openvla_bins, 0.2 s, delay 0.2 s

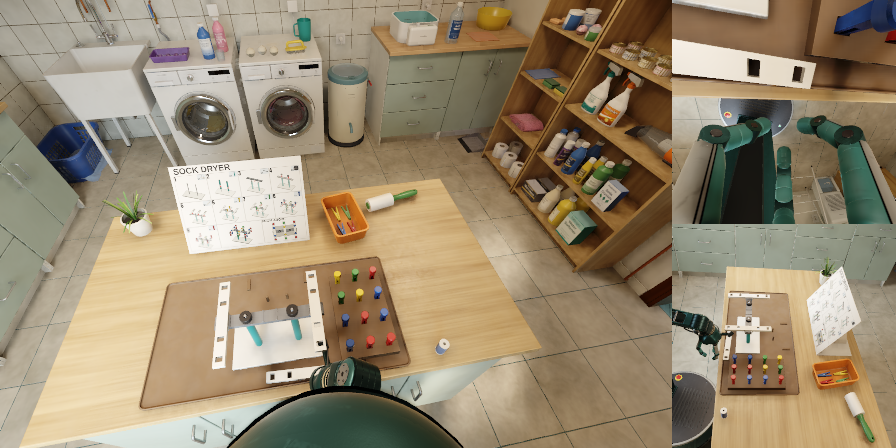R 12 425 742, 17 65 74, 95 9 -30, 37, tips 0 -27 152, 23 13 152, -23 13 152. Base. Head 5 49. Camera 1735, 0 -66 -75

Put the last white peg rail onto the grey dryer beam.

98 117 128 129 88 94 87 128 126 128 130 129 128 126 130 128 128 128 128 128 128
